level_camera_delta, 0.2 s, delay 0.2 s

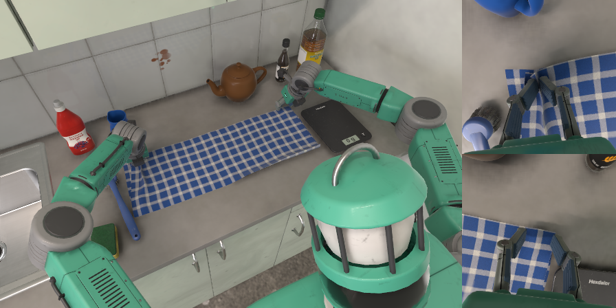R 198 851 875, -17 91 37, 91 0 41, 42. L -307 869 633, -15 93 33, 91 0 41, 3. Base. Camera 884, 0 80 60, 100 0 0

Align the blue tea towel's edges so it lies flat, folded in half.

R493475502493500497492 L500501500500500500497 B500500500
